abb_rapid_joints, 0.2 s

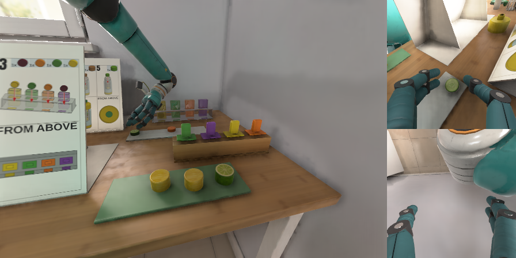R joints 161 -4 48 135 22 103 -7, 132 -310 431, 21 -9 -97, 44 90 1, 126, tips 0 -75 146, 12 74 147, -12 74 147. L joints 92 88 -117 69 -52 102 79, 257 541 48, -78 -26 -56, -17 96 -20, 44, tips 0 31 146, 12 -29 147, -12 -30 146. Torso joints 411. Base. Head 52 24. Camera 157 72 215, 57 72 -41, 78 -62 0
T_ROB_R: MoveAbsJ [160.8,-4.0,48.4,135.1,22.1,102.8,-6.7], vmax, fine, tool0;
T_ROB_R: g_MoveTo 126.1;
T_ROB_R: Set_thumb [0.0,-74.9,145.6];
T_ROB_R: Set_index [11.5,73.7,146.7];
T_ROB_R: Set_middle [-11.5,73.7,146.7];
T_ROB_L: MoveAbsJ [91.8,88.5,-116.9,69.4,-52.1,102.1,78.8], vmax, fine, tool0;
T_ROB_L: g_MoveTo 43.5;
T_ROB_L: Set_thumb [0.0,31.1,145.6];
T_ROB_L: Set_index [11.5,-29.3,146.7];
T_ROB_L: Set_middle [-11.5,-29.8,146.4];
Set_torso [411.3];
Set_base [0.0,0.0,0.0];
Set_head [51.6,24.0];

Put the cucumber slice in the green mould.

T_ROB_R: Set_index [11.5,73.6,146.8];
T_ROB_R: Set_middle [-11.5,73.6,146.8];
T_ROB_L: MoveAbsJ [89.1,86.3,-116.8,67.5,-51.1,100.5,77.6], vmax, fine, tool0;
T_ROB_L: g_MoveTo 43.9;
T_ROB_L: Set_thumb [0.0,30.3,145.6];
T_ROB_L: Set_index [11.5,-29.7,146.8];
T_ROB_L: Set_middle [-11.5,-29.9,146.4];
Set_base [0.1,0.0,0.0];
